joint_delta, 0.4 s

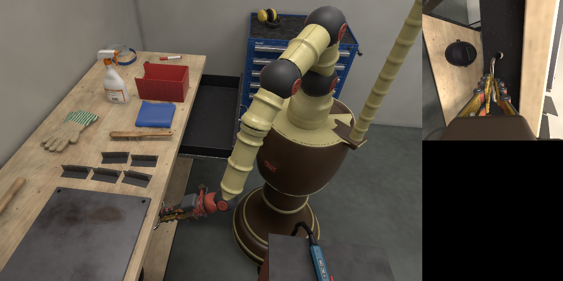R joints -10 20 81 55 -108 46 63, 686 -82 11, 60 -59 -54, 38 -38 84, 10. Torso joints 255. Camera 866 456 928, -43 -57 -70, -80 60 0

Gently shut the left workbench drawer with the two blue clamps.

R508507497491491495499490
